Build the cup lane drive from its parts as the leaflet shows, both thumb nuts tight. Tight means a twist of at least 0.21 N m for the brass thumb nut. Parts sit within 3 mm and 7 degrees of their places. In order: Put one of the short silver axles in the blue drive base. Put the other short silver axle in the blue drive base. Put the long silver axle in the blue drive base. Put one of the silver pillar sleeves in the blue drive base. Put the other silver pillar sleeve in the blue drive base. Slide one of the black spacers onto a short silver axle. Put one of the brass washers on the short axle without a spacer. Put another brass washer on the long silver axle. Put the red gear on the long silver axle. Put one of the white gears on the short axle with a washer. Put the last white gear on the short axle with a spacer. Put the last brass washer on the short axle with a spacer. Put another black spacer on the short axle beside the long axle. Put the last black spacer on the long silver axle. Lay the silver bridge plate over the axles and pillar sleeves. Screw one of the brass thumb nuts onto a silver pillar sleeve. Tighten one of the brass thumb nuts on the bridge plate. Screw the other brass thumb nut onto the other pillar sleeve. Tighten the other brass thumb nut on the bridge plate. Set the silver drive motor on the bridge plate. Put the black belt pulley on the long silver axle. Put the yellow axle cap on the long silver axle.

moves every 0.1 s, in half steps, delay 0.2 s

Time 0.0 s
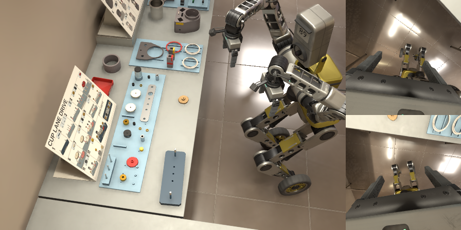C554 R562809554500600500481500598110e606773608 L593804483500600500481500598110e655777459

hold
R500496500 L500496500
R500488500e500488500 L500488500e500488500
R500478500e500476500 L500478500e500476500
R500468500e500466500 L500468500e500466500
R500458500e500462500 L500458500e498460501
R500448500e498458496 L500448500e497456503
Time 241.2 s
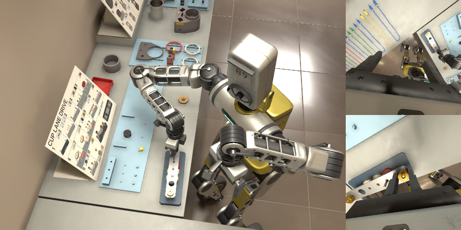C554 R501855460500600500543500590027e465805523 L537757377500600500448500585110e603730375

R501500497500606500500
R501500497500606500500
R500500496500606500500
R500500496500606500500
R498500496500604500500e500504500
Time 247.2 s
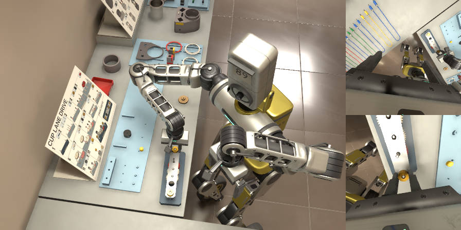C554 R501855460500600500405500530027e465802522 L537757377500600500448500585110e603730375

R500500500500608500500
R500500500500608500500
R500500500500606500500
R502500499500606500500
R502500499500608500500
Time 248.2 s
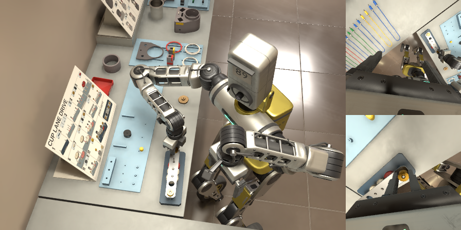C554 R501855460500600500560500580027e465806523 L537757377500600500448500585110e603730375

R501500497500540500500e499496498
R501500497500538500500
R501500497500538500500
R501500497500540500500
R500500496500540500500
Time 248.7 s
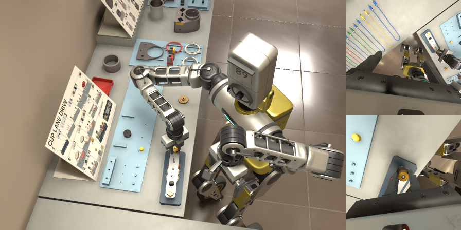C554 R501856460500600500588500547027e465806523 L537757377500600500448500585110e603730375

R500500496500540500500
R500500496500540500500
R500500496499538498500
R500500496497538499500
R498500496498540501500
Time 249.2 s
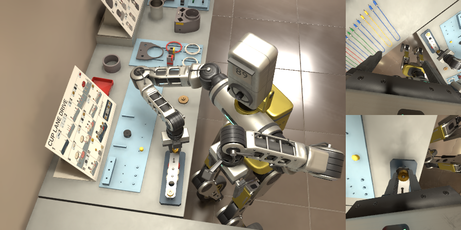C554 R501856460500600501599500511027e466808523 L537757377500600500448500585110e603730375

R499500498500542500500
R500500500500540500500
R500500500500540500500
R500500500500540500500
R500500500500540500500
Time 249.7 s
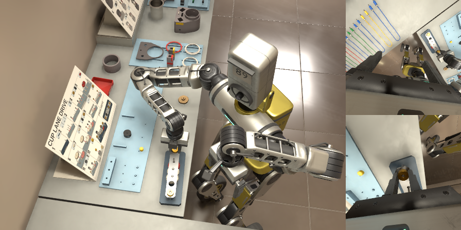C554 R501856460500600500597500477026e466809523 L537757377500600500448500585110e603730375

R500500500500530500500
R500500500500490500500
hold
hold
hold
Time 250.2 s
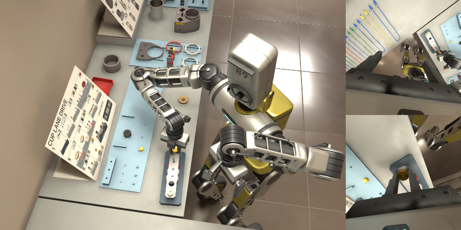C554 R501856460500600500593500463026e466809523 L537757377500600500448500585110e603730375

hold
R500500500500514500500
R500500500500530500500
R500500500500540500500
R500500500500542500500
R500500500500542500500
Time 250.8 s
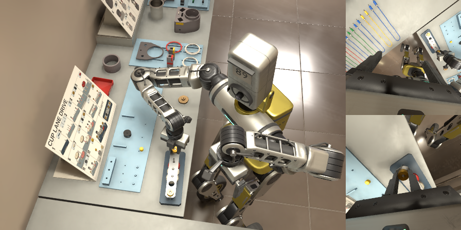C554 R501856460500600500587500451026e466810523 L537757377500600500448500585110e603730375

R500500500500542500500
R502500499499540498500
R502500499499538498500
R502500499500524500500
hold
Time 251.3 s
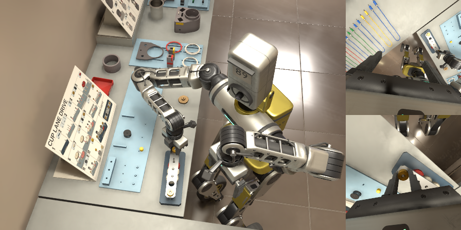C554 R500856460500600500564500423027e466811523 L537757377500600500448500585110e603730375

hold
R502500499500500500510
hold
hold
hold
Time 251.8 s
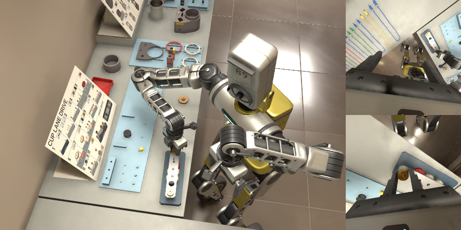C554 R501856460500600500558500418036e467811523 L537757377500600500448500585110e603730375

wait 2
R500480500500500500512
R498458505
R485450530
R467454560
R456472580
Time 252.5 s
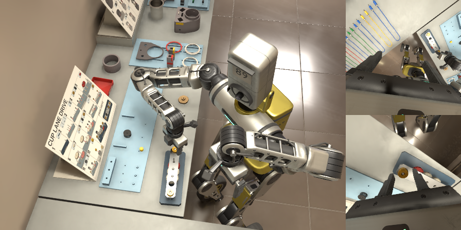C554 R501851460500600500558500419048e466809522 L537757377500600500448500585110e603730375

R452490590
R451498593
R451500593502498499500
R451500595
R453500594
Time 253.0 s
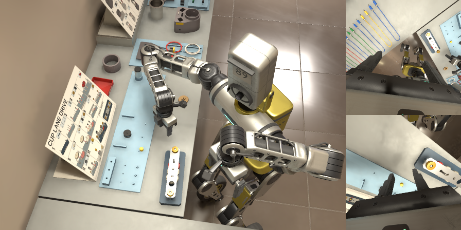C554 R489844482500600499558499419048e477801552 L537757377500600500448500585110e603730375

R456500595
R457500597
R457500599e587466546
R459500598e578478534
R462500599e572476526
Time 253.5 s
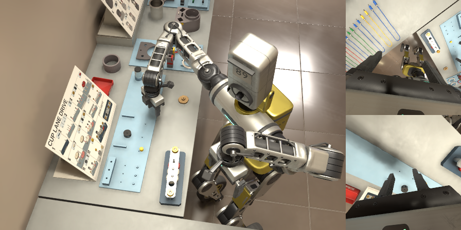C554 R476844508500600500558500419048e502789576 L537757377500600500448500585110e603730375

R466500599e562478517
R469500600e553484512
R469500600501498502500
R470500602
R472500601
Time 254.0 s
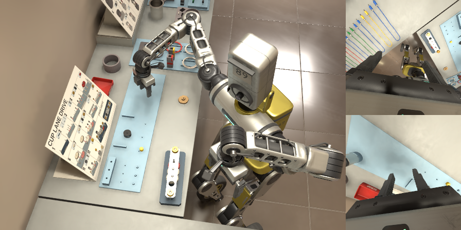C554 R466844536500600500559499419048e521783582 L537757377500600500448500585110e603730375

R474500602
R476500602e510504502
R477506593e498506501
R478510581e491506499
R484518555502498499500
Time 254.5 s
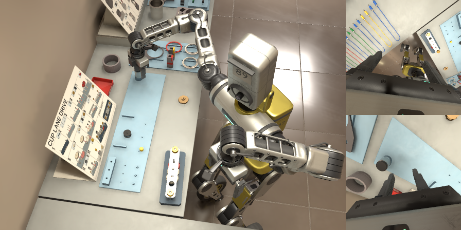C554 R458844567500600500559500419048e527781583 L537757377500600500448500585110e603730375

R490520528
R496514511
hold
R502500499
hold
